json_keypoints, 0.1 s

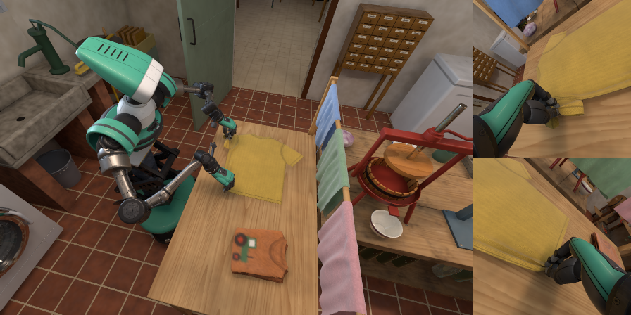R 545 -143 831, -2 0 -100, 100 0 -2, 0, tips 15 39 125, 23 52 126, 4 51 125, -12 47 122, -28 49 109. L 483 153 859, -3 0 -100, -95 -31 3, 0, tips 16 -42 125, 24 -53 126, 3 -51 125, -13 -47 122, -28 -49 110. Base. Camera 686 -711 1732, -11 64 -76, 97 22 5
{"right": {"points": [548.2, -143.0, 951.0, 535.3, -143.1, 831.3, 555.3, -143.0, 830.8], "thumb": [14.8, 39.1, 124.6], "index": [22.5, 51.7, 126.1], "middle": [4.4, 50.9, 125.2], "ring": [-12.5, 46.8, 122.0], "little": [-27.6, 48.9, 108.7]}, "left": {"points": [486.6, 153.3, 978.5, 473.9, 150.2, 858.8, 492.8, 156.5, 858.3], "thumb": [15.8, -41.9, 124.9], "index": [23.5, -52.9, 126.5], "middle": [2.9, -50.9, 125.1], "ring": [-12.5, -47.0, 122.0], "little": [-28.0, -49.0, 109.6]}, "base": [0.0, 0.0, 0.000]}

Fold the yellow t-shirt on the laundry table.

{"right": {"points": [556.3, -142.5, 957.5, 541.0, -142.6, 838.0, 561.0, -142.6, 837.2], "thumb": [19.5, 71.8, 108.0], "index": [19.4, 32.7, 117.1], "middle": [5.0, 42.6, 121.2], "little": [-27.8, 49.3, 109.2]}, "left": {"points": [505.9, 153.7, 995.0, 490.6, 151.3, 875.6, 509.9, 156.6, 874.7], "thumb": [19.3, -74.6, 108.6], "index": [18.7, -32.6, 117.4], "middle": [4.8, -42.8, 121.3], "ring": [-12.5, -47.2, 121.9], "little": [-27.9, -49.4, 109.5]}, "base": [0.0, -0.1, 0.000]}
